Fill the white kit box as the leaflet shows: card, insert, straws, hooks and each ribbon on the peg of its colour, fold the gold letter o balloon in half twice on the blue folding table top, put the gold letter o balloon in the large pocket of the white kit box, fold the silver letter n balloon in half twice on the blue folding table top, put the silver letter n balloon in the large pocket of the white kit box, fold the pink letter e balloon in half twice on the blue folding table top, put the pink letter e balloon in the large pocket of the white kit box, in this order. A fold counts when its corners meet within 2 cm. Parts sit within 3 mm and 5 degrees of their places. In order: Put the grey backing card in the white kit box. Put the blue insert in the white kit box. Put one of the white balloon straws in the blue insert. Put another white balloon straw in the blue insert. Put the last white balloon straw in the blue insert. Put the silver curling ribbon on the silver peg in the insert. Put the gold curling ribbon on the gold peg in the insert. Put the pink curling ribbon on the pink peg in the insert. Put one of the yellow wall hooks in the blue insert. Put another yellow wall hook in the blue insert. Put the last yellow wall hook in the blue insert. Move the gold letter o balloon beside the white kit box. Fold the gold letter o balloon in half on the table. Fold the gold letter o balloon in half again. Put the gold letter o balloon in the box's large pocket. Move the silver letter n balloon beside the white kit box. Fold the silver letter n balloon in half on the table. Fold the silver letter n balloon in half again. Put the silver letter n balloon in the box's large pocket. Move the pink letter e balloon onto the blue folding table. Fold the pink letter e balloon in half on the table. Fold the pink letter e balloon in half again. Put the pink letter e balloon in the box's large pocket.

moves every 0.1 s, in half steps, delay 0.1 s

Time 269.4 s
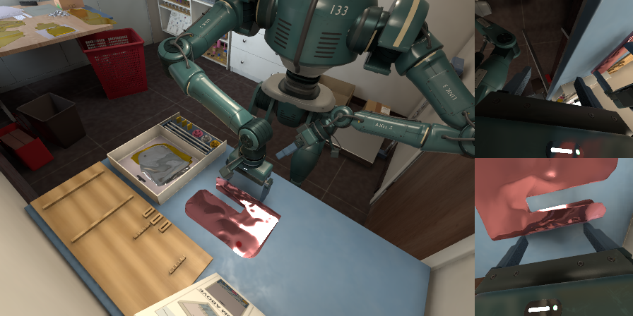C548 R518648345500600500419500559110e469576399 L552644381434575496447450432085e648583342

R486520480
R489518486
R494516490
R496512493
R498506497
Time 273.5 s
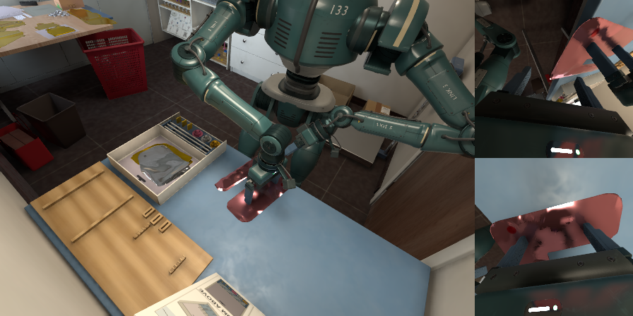C548 R533652348500600499429499430110e477576394 L552644381434575496447450432085e648583342

R507508512503478501500
R506508510500482500500
R502508508500488500500
hold
hold
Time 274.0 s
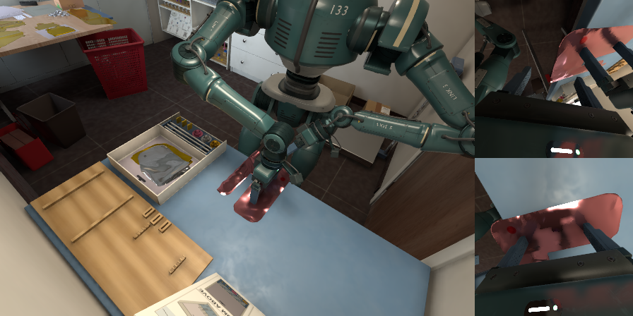C548 R534652350500600499439499421110e477576393 L552644381434575496447450432085e648583342

hold
R498492504
R498476504503502501500
R497454502504510500500
R496444505510520501480
R492462507518536503500
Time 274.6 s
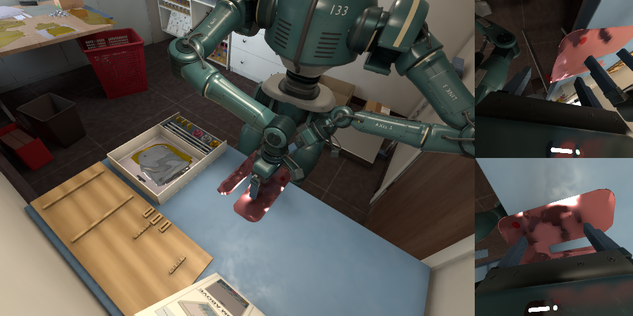C548 R533643351500600504433502426107e475572393 L552644381434575496447450432085e648583342

R489486509524552505500
R485498509528560504500
R485498509528562504500
R487498510528562504500
R489498509528562504500
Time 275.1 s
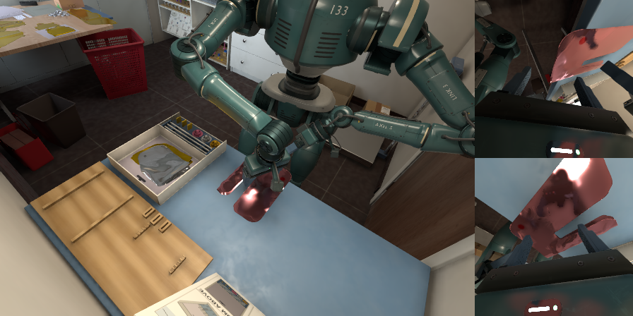C548 R530641353505596528404512475090e478573392 L552644381434575496447450432085e648583342

R491498508527562503500
R491498508527560503500
R488498507528560504500
R489496504528560504500
R491498505525556504500
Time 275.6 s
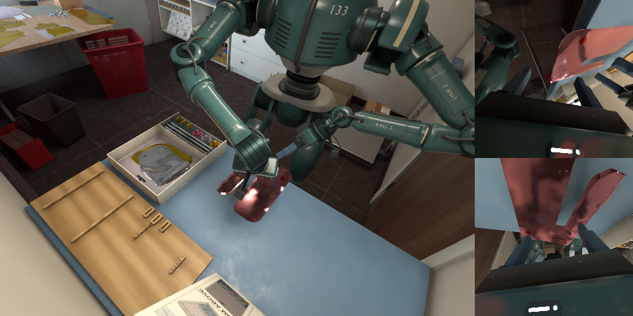C548 R527640355524586544407508536090e476577394 L552644381434575496447450432085e648583342

R493498504523548503500
R496498500515534502500
R496500500510520501500
R498500501504508500500
hold
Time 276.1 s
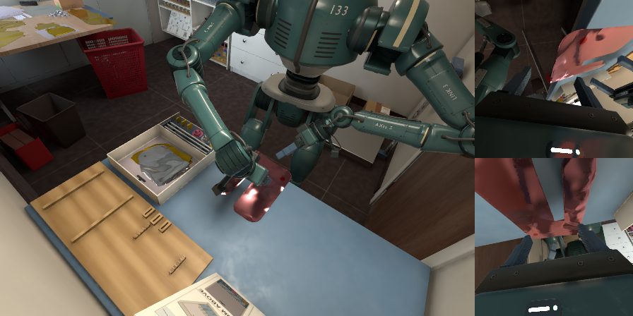C548 R525640356536581547421500561090e474579396 L552644381434575496447450432085e648583342

hold
R497518499 L485502498497500502500
R497536499 L468504493496500505500
R495544499 L453508488494500506500
R495542499 L445510486492500507500
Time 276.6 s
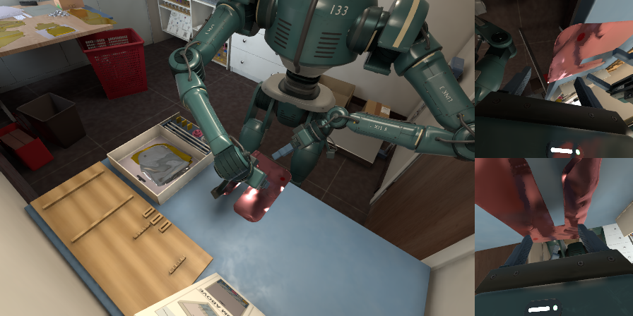C548 R525646356536581547421500561090e476582396 L546645380432573494448446433085e643586341

R497534499 L457522491491500508500e462528499
R500522500 L476534491487500510500e482530508
R500510500 L483530487489500509500e494524510
R500508500 L483522480492500507500
L481512476495500503500
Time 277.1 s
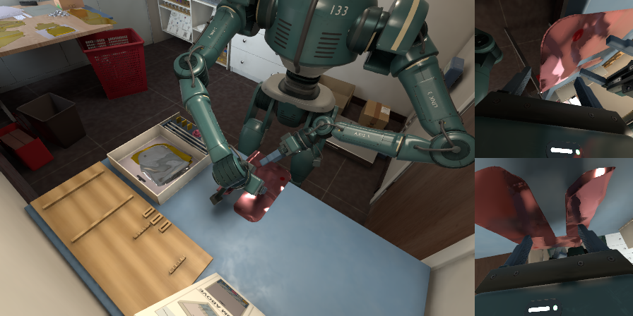C548 R524651356536581547421500561090e478584396 L538652376427567487453437439085e637593342

L482504478
L489500486498500501500
hold
hold
hold
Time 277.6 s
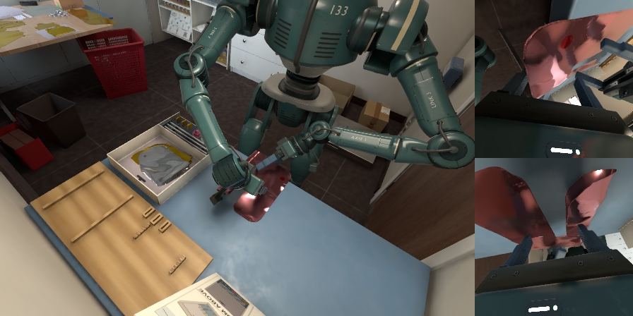C548 R524651356536581547421500561090e478584396 L535653373426566486453435440085e636592342

hold
L503488501500500500487
L505476504500500500472
L504470507
L503470505500500500471
L501468502
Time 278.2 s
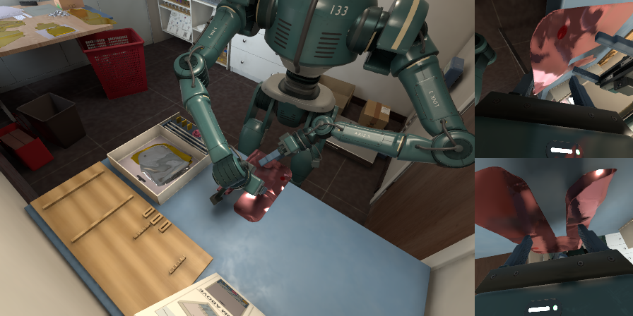C548 R524651356536581547421500561090e478584396 L536647374426566486453435440055e637590341

L499466498502500499475
L496468493
L493470492500500500481e495480487
L491472489e492478486
L490476487500500500489e493480488
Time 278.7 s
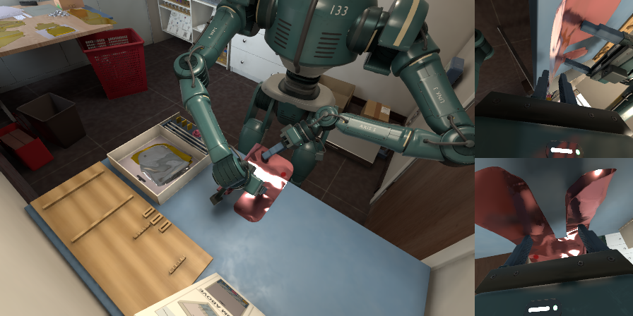C548 R524651356536581547421500561090e478584396 L535638373426566486453435440018e636585338

L490480487502500499500e494480490
L491484489503500498500e494480490
L493490492503500498500
L497494495503500498500
L498498497
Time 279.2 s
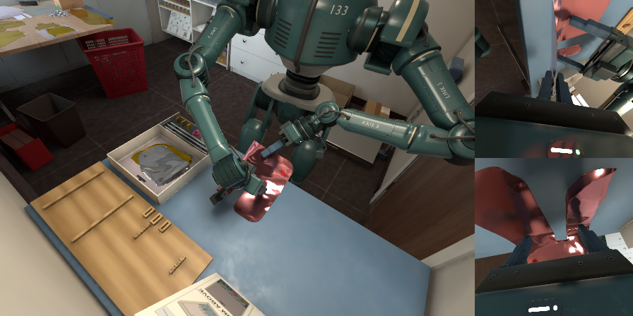C548 R524651356536581547421500561090e478584396 L533634370428568488452438438010e634581336

L499500498502500499503
L500500500500500500497
L499500498500500500487
hold
hold
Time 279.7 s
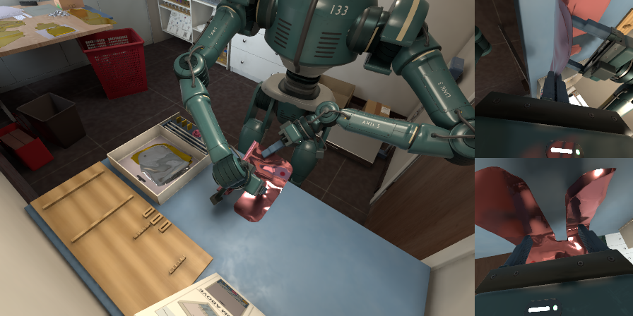C548 R524651356536581547421500561090e478584396 L533634370428568488452438438002e634580335

hold
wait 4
L499496498505500497509
L498490497509500492500
L491484489515500486500
L484482481522502482500
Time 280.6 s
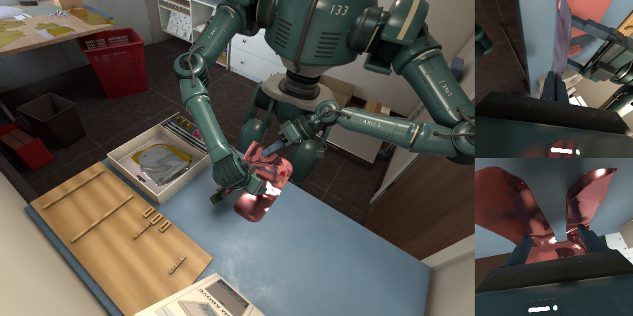C548 R524651356536581547421500561090e478584396 L533632370431572492449443435002e632575333

L481482476525502480500
L482482473527500479500
L480484475527500479500
L480488475525500480500
L483492480521500485500e469462495
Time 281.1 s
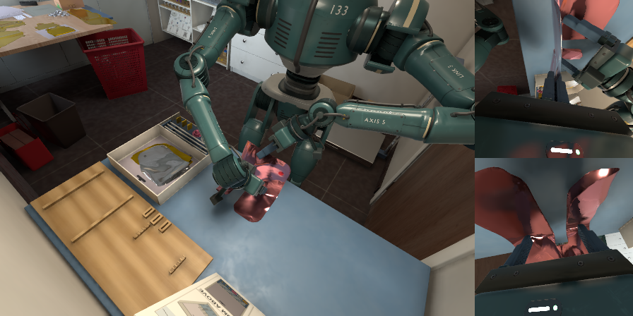C548 R524650356536581547421499561090e478584396 L527628363445583510441470425002e623559329

R499506498 L489494486516500488500e479472496
R490496494 L492496491512500493500e487486498
R472480491 L495498496507500496500
R441456498 L497500495505500497500
R414436512497502502500 L496502493508500493500
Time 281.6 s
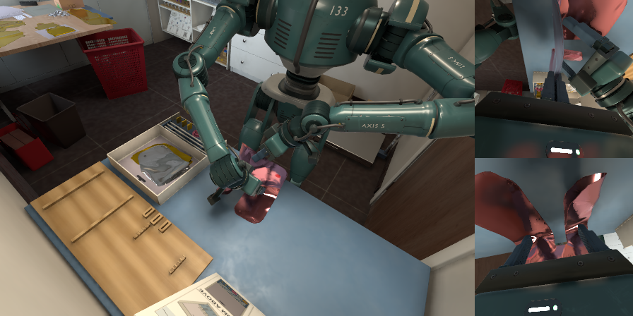C548 R520647354536581547421500561090e474581397 L525626359452585520439484422002e619555328

R399432530489500509500 L493504488515500486500
R397436545478500518504e394438572 L489506486523500480500
R413454554467500527500 L483508480533500473500
R436470557460500531500 L479510473542500468500
R459482545466500525500 L477512469545500466500
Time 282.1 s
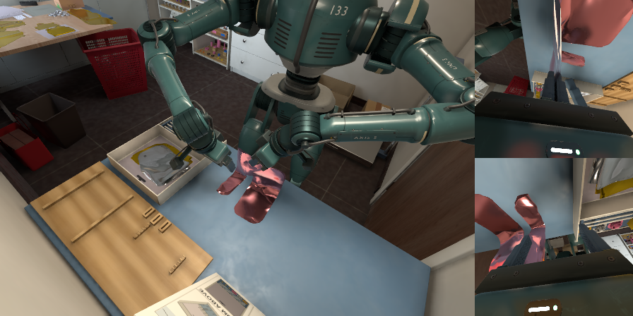C548 R495632365522594528421500562094e448566418 L521628355468586539439513422002e609561329

R478488529478498518500 L474516469542500466500
R489496513489498509500 L477520469539498468500
L479520473535498472515
R501500502 L485516479519500484508
L490510487503500498519
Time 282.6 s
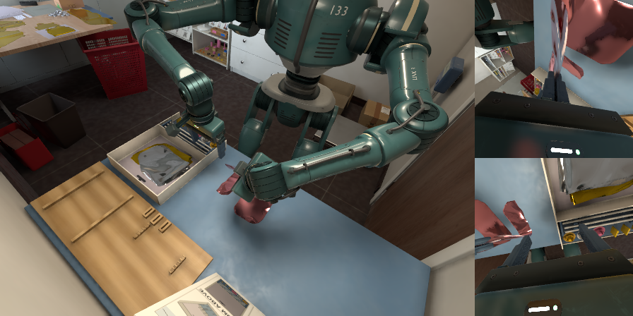C548 R490629370511599513421500561094e443563425 L515632347490572569449556435007e587572335

L492510486495498503500
L490516483490498506524
L485522479484500512500
L483526475480500514500e503496498
R507502491499500503500 L494508478486500511500e512486493
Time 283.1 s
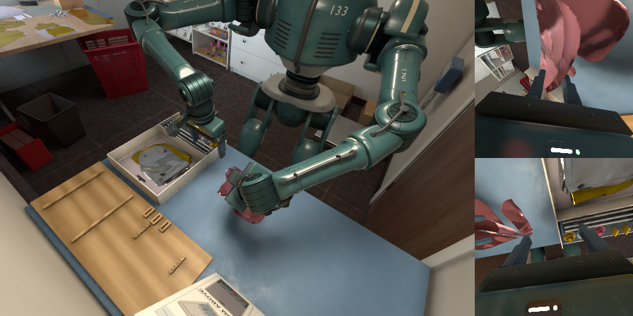C548 R490629371511598513421500561094e443563425 L512636343486576563445547431034e586572336

R515506482 L508482486
R531510463495500503500 L533462481495498499500
R549514445491500505500 L554450470489498497536
R561518431489500509500 L584460450474498492500
R566520424489502509500 L612478434460496487500e598434477
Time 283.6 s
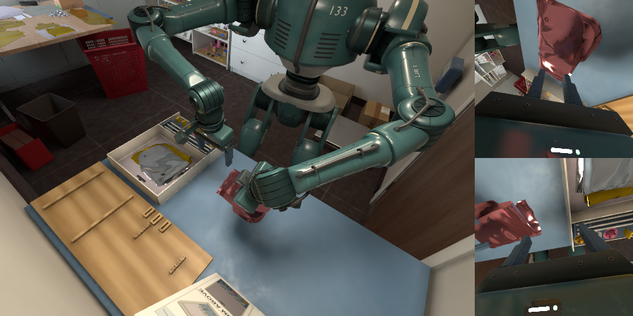C548 R499632361507599509421500561094e452566412 L520628336484583554445538425039e600562330

R564520427489500509500e564508432 L624486427454496485500e602428491
R558518433491500508500 L627488425451496485500e599434499
R546512447491500505500 L619490427453496484500
R528510469493500504500 L607492437459496485500
R511504484 L578490451468498489500
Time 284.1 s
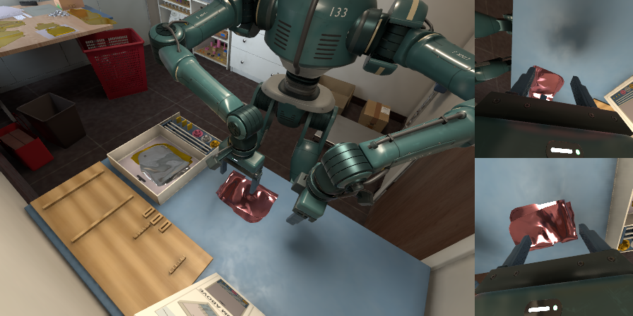C548 R514637343500600501421499561094e466568398 L553625316495599513452509412070e627547330

L550494470482500492500
L524498486492500495500
R500500500 L507500496496500498500
Le495492499
hold
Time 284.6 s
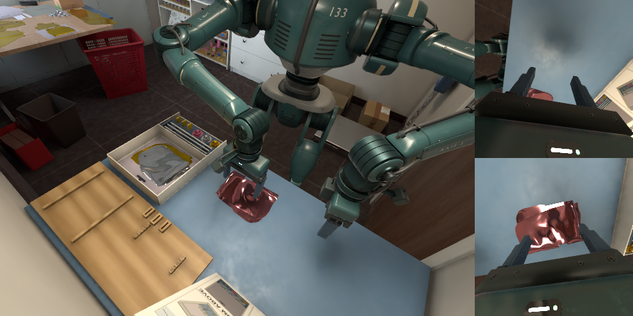C548 R515637342500600500421500561094e467568398 L563624310500600499453499412070e632545331

hold
hold
hold
L500500500
R499498498
hold
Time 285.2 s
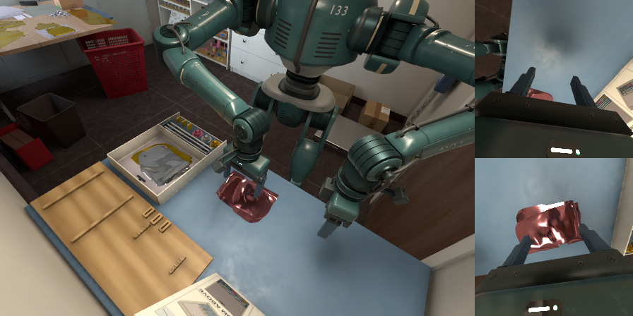C548 R515637342500600500421500561094e467568398 L563624310500600499453499412070e631545331

hold
hold
R514502504500500500460
R531504509500500500460
R556508516500500500460
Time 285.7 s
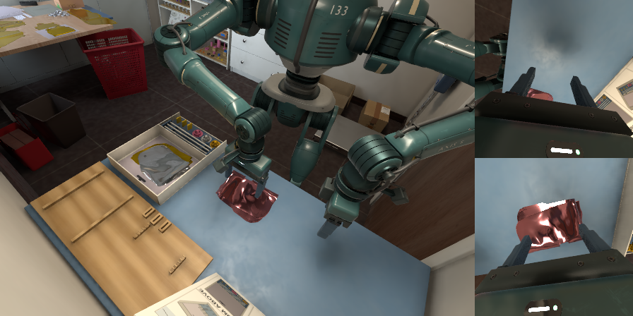C548 R518637343500600500421500561084e468568397 L563624310500600499453499412070e631545331

R575512521500500500460
R579516520500500500465
R569520518
R541526511501500497500
R514530504501502497500
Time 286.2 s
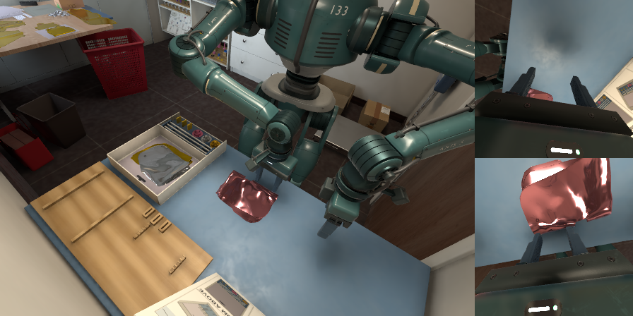C548 R535642347500600500421500561040e477572392 L563624310500600499453499412070e631545331

R498528497500506500500
R493520492500508500500
R495516491500508500500
R493516492500508500500
R493516492500506500500
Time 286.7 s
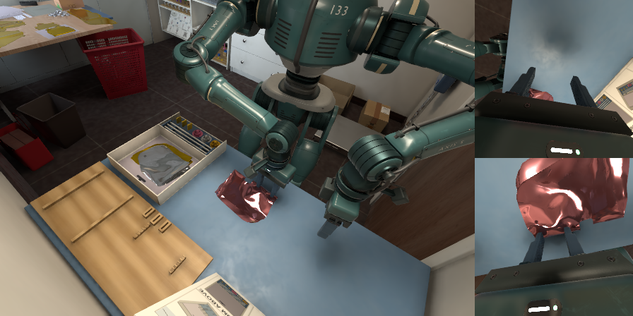C548 R534648346500600500425500566040e479575392 L563624310500600499453499412070e631545331

R493516492500504500500
hold
R499504498
R500488500
R497472499500500500540
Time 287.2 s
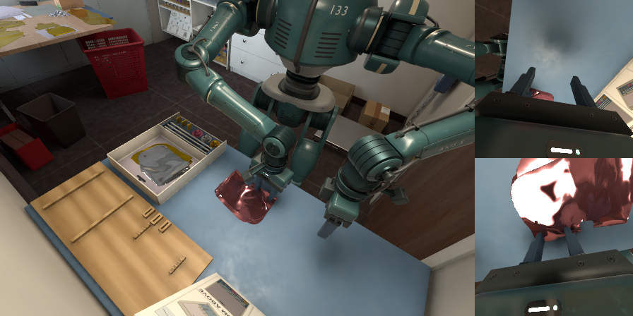C548 R534649345500600500426500568040e479576392 L563624310500600499453499412070e631545331

R480456498500498500540
R460448496500494500540
R436460494500492500540
R423474492500490500532
R436486494500492500500
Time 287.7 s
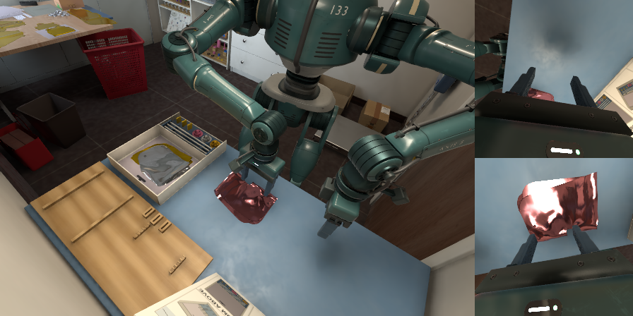C548 R521638344500600500423500564080e469569396 L563624310500600499453499412070e631545331

R459492497500494500500
R480496498
hold
hold
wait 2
R486500504500500500460
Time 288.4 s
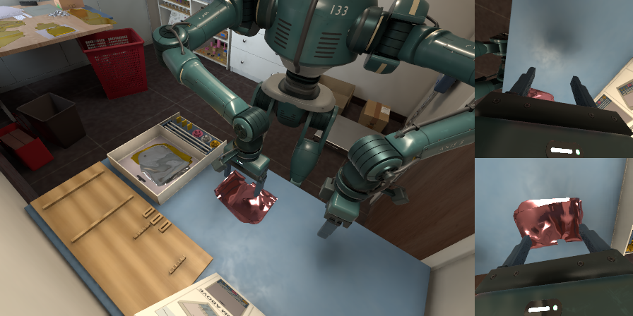C548 R515637343500600500421500561094e466568398 L563624310500600499453499412070e631545331

R471502506500500500460
R457504507500500500460
R452506510500500500460
R452508510500500500460
R459510510500500500460
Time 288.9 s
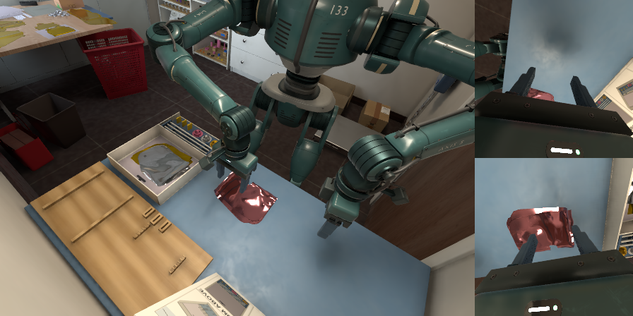C548 R505638345500600500421500562060e460568404 L563624310500600499453499412070e631545331

R474516506500500500460
R487520505500500500460
R493522504500500500463
R495522503
R493518504
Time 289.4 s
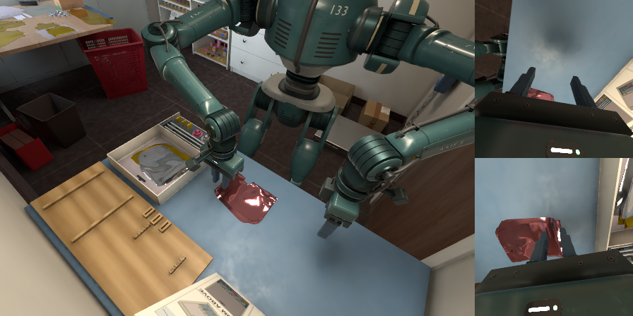C548 R500643347500600500421500561015e458571406 L563624310500600499453499412070e631545331

R491514505
R491512508
R491512508
R492512507
R493510504
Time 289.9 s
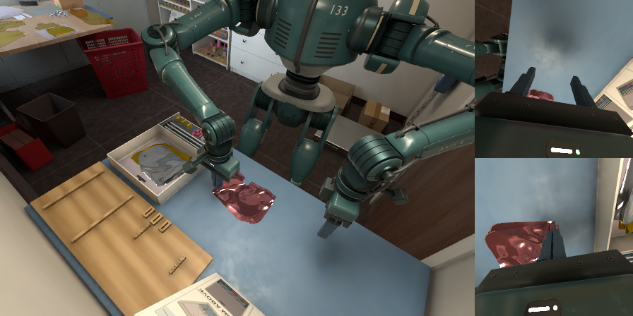C548 R497647348500600500421500561001e457572408 L563624310500600499453499412070e631545331

hold
R498502501
hold
hold
hold
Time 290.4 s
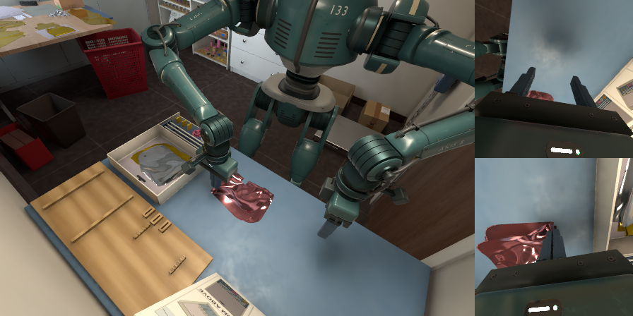C548 R497648349500600500421500561001e456572408 L563624310500600499453499412070e631545331

hold
hold
hold
hold
hold
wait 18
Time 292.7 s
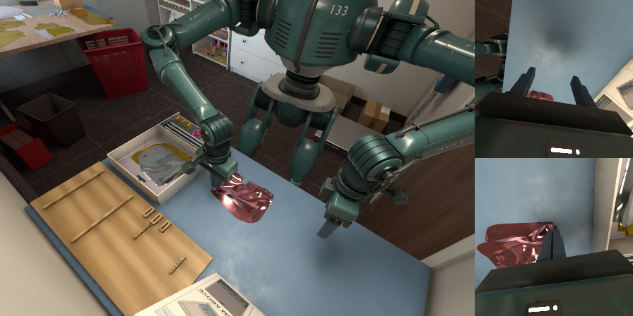C548 R497648349500600500421500561001e456572408 L563624310500600499453499412070e631545331

hold
hold
hold
hold
hold
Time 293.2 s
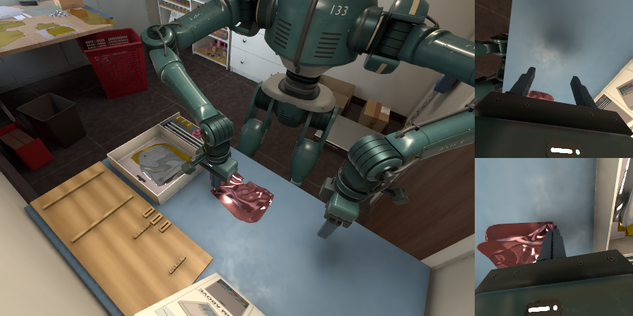C548 R497648349500600500421500561001e456572408 L563624310500600499453499412070e631545331

hold
hold
hold
hold
hold
hold
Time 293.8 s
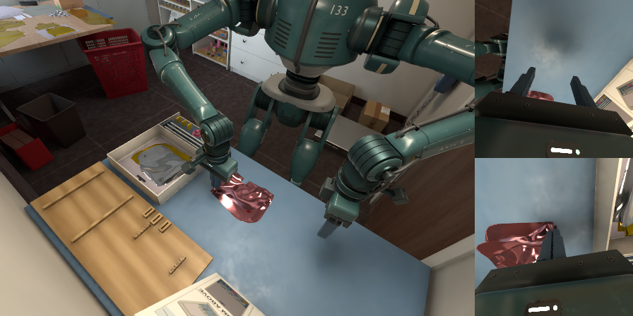C548 R497648349500600500421500561001e456572408 L563624310500600499453499412070e631545331

hold
hold
hold
hold
hold
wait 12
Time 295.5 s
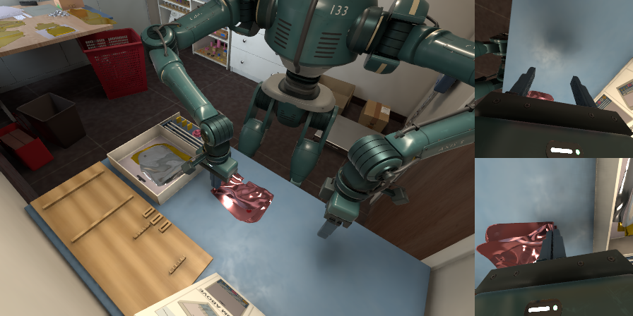C548 R497648349500600500421500561001e456572408 L563624310500600499453499412070e631545331

hold
hold
hold
hold
hold
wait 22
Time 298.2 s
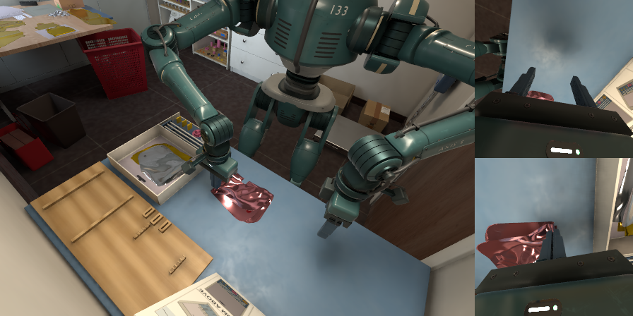C548 R497648349500600500421500561001e456572408 L563624310500600499453499412070e631545331

hold
hold
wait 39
R500500500500500500514
R500500500500500500508
hold
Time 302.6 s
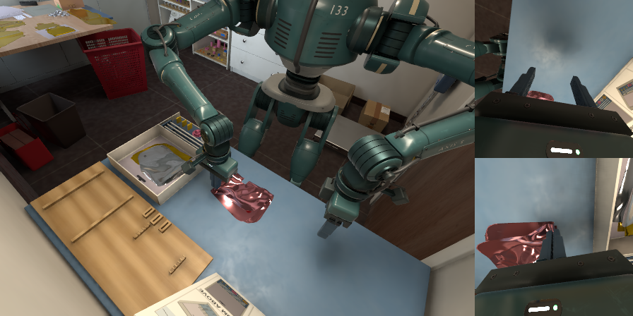C548 R497648349500600500421500561009e456572408 L563624310500600499453499412070e631545331

hold
R500498500
R500490500
R500482500
R502476499
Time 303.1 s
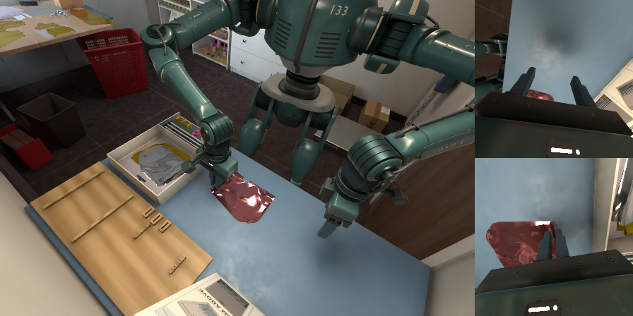C548 R497646349500600500421500561009e456571409 L563624310500600499453499412070e631545331

R502476499
R500480500
R500486500
R500492500
hold
